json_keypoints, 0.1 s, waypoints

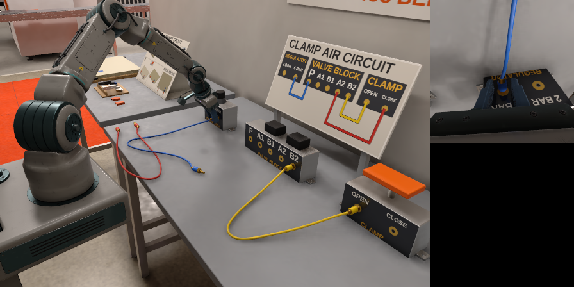R 703 213 51, 41 4 -91, 13 99 10, 31. Base. Camera -97 -787 599, 56 69 -46, 78 -63 -1
{"arm": {"points": [653.4, 208.4, 160.5, 699.6, 187.8, 48.8, 706.2, 237.7, 53.8]}, "base": [0.0, 0.0, 0.000]}

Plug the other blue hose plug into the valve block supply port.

{"arm": {"points": [638.8, 207.6, 171.8, 684.6, 187.2, 59.8, 691.1, 237.0, 64.9]}, "base": [0.1, 0.0, 0.000]}
